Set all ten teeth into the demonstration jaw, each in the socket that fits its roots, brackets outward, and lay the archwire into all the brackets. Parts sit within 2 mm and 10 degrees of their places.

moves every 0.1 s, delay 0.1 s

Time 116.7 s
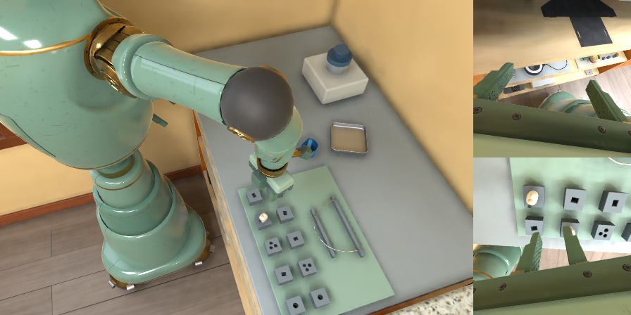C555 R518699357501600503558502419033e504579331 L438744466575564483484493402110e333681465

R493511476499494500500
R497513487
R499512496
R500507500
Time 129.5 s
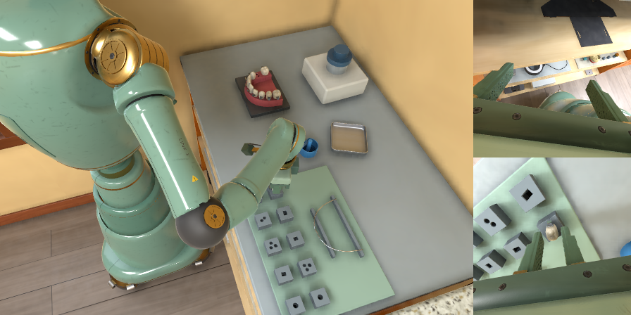C555 R525710376498600499506501600028e483641317 L438744466575564483484493402110e333682465

R499501500500501500503
hold
R500499500500500500496
R500499500500500500469
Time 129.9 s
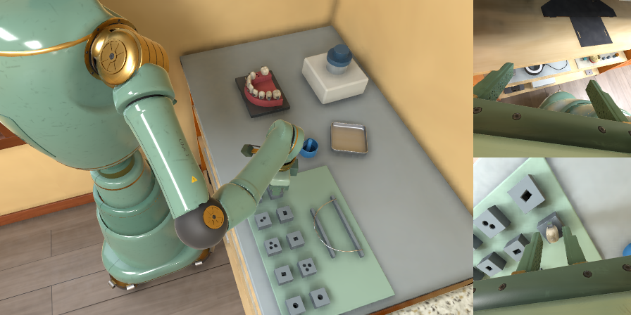C555 R525711376498600499507501600031e483641317 L438744466575564483484493402110e333682465

hold
hold
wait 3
R499496500
R499492500
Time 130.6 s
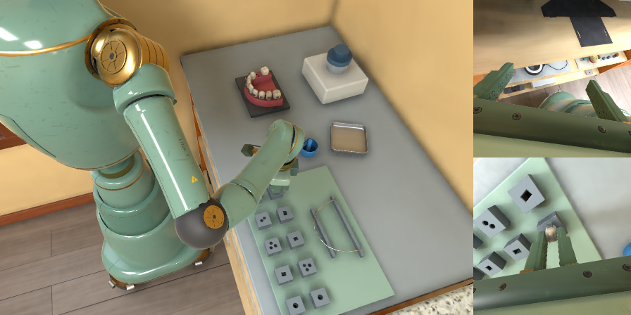C555 R525711376498600499507501600016e483641317 L438745466575564483484493402110e333682465

R500486500
R500483499
R500484499
R500487500
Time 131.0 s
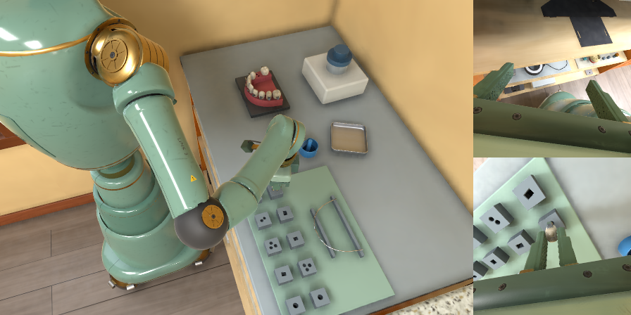C555 R525705375498600499507501600016e483638316 L438744466575564483484493402110e333682465

R500493500
R500498500
hold
hold
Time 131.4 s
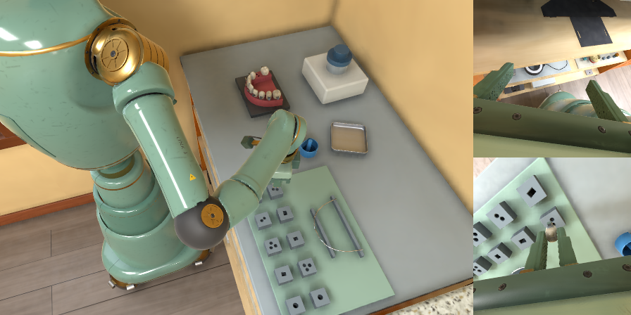C555 R525702375498600499507501600016e483637316 L438745466575564483484493402110e333682465

R500499500e495508502
Re488521506
Re484530509
Re483533512
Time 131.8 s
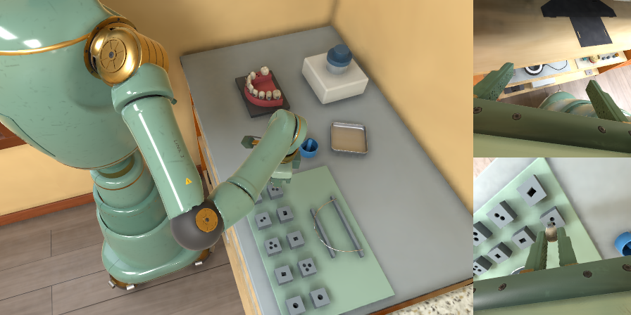C555 R525702375498600499507501600016e479645318 L438744466575564483484493402110e333681465

Re484533515
R500498501e487527514
R499493501
R499487502500500500500
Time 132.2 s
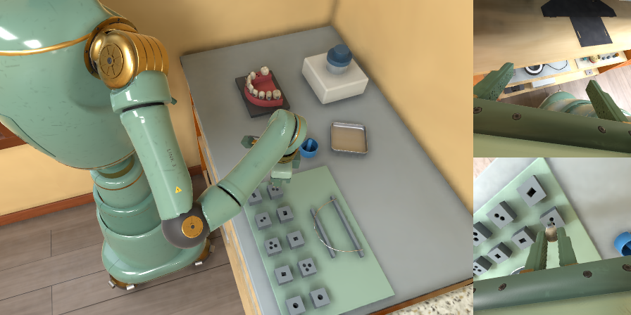C555 R525701376498600499507501600016e474654322 L438744466575564483484493402110e333681465

R499482504
R500479509501502501500e515486496
R501481519501505501500
R502484530501507501500
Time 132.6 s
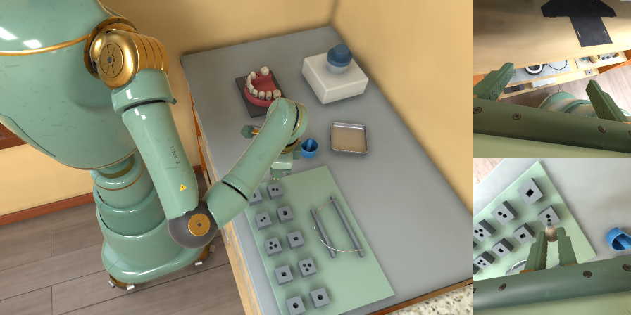C555 R525693380498600500511500599016e481648321 L438744466575564483484493402110e333681465

R502489539501509501500
R502493545501511501500e543484518
R501496549501512501500
R499498552501512500500e543486531
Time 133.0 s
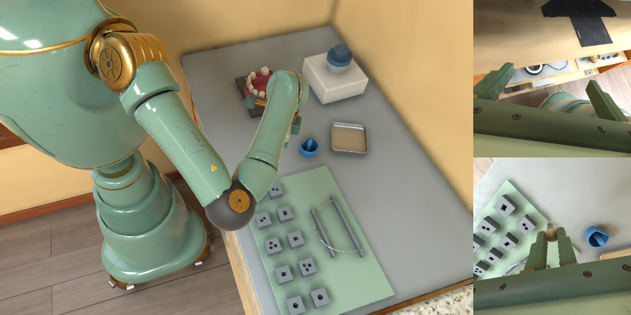C555 R525690399496600500526501596016e500640329 L438745466575564483484493402110e333681465

R498500551501512500500
R497502550502512500500
R496502552502513500500
R496501554501513500500
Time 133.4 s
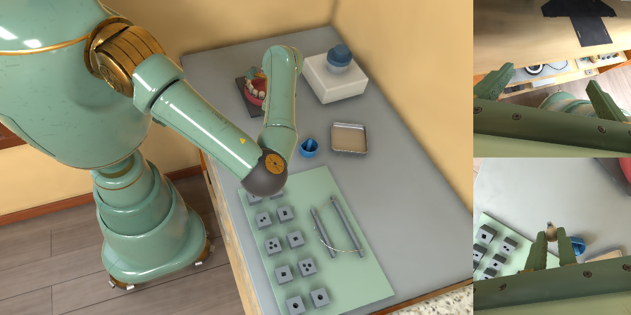C555 R524690420497600501544501590016e512643347 L438745466575564483484493402110e333681465

R496500555501512500500
R495500555501512500500
R494500554500512500500
R494500554500512500500e501513555
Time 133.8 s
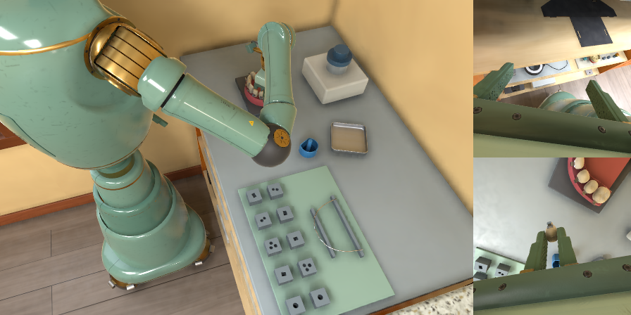C555 R522691443496600501560501580016e516650370 L438745466575564483484493402110e333681465

R494500553501512500500
R494501553501512499500
R494500552501512499500
R494500550501512500500
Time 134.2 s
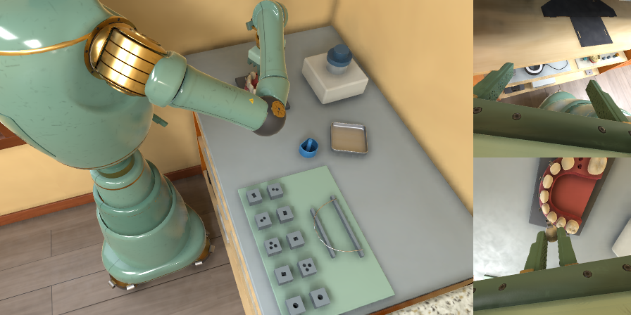C555 R520691465497600501574501568016e514653393 L438745466575564483484493402110e333681465

R495502547501511500500
R496505542501509500500e484502541
R496510534501507499500
R497514526501506499500
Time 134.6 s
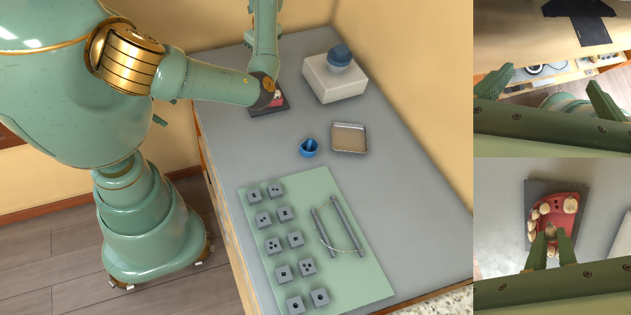C555 R519694483497600502583502556016e508653410 L438745466575564483484493402110e333681465

R498516514
R499516505
R500513501
R500508500
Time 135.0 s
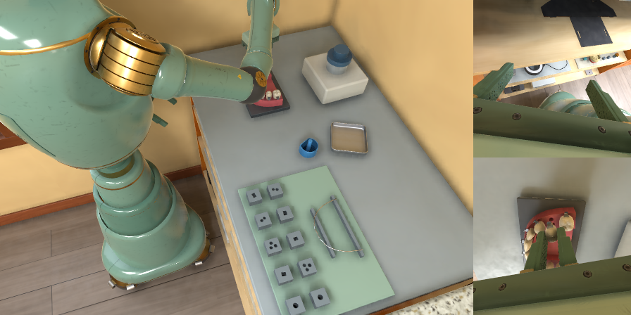C555 R518700486497600503584501554016e505655413 L438744466575564483484493402110e333681465

R500503500
hold
hold
R500502500
R499505500
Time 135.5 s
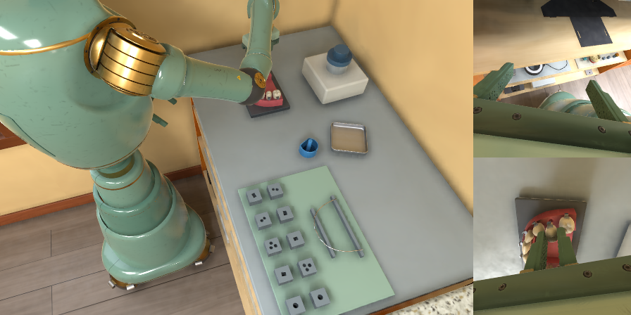C555 R519701486497600503584501554016e505655413 L438744466575564483484493402110e333681465

R499506500
R500505499
R500504499
R500504500
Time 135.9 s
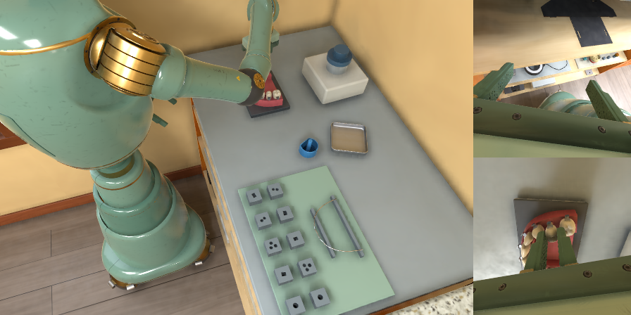C555 R518704486497600503584501554016e504656413 L438745466575564483484493402110e333681465

hold
hold
hold
R500499499500500500515
